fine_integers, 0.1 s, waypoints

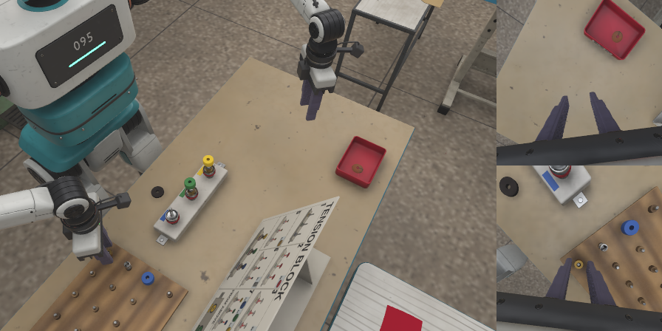R 349 -247 27, 0 0 -100, 75 -66 0, 31. L 534 338 130, 0 0 -100, 73 -68 0, 44. Base. Camera 801 -361 915, -30 48 -83, 82 58 3
34918,-24750,2687,-28620,-12892,10,3068,53439,33793,12989,-28776,-12598,-21,4389,0,0,0

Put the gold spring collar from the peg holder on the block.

34857,-24674,2397,-28698,-12857,34,3068,53431,33794,12976,-28772,-12594,-8,4389,-72,-6,3
